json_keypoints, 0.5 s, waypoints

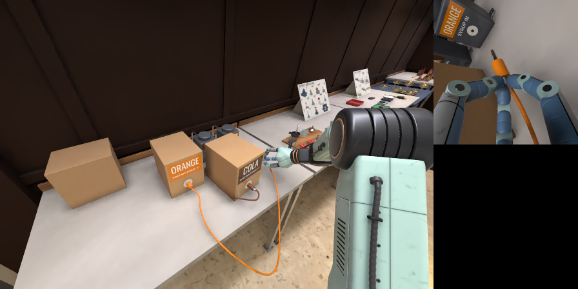R 523 -295 75, 79 24 -57, -53 -20 -82, 5, tips 0 -11 145, 10 4 146, -9 2 145. Base. Camera 63 174 564, 76 -34 -55, -41 -91 0
{"arm": {"points": [428.7, -323.9, 143.3, 529.8, -292.8, 85.3, 516.8, -297.7, 65.1], "thumb": [0.0, -11.1, 144.6], "index": [9.8, 4.3, 145.8], "middle": [-8.7, 2.2, 145.4]}, "base": [0.0, 0.0, 0.000]}

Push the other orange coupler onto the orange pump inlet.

{"arm": {"points": [545.4, -277.3, 121.5, 643.1, -235.2, 65.0, 633.5, -240.3, 48.2], "thumb": [0.0, -10.4, 144.3], "index": [3.8, 2.6, 143.3], "middle": [-2.0, 1.6, 142.2]}, "base": [0.0, 0.1, 0.000]}
